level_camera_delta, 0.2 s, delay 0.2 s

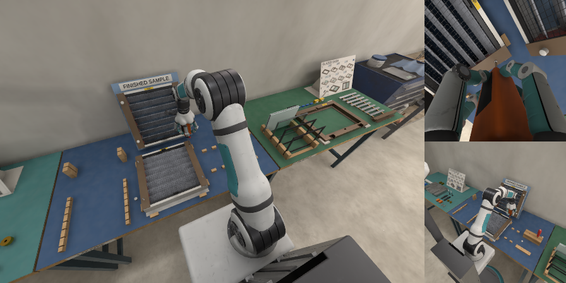R -146 657 630, -2 100 -1, 92 2 40, 41, tips 0 -25 145, 28 -14 146, 22 22 145, -9 28 144, -21 0 144. Base. Camera 846, 0 76 64, 100 0 0

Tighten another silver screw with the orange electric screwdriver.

R501503499500500499485t500523487i464516477m478476482r511471483l529503481 B500500500
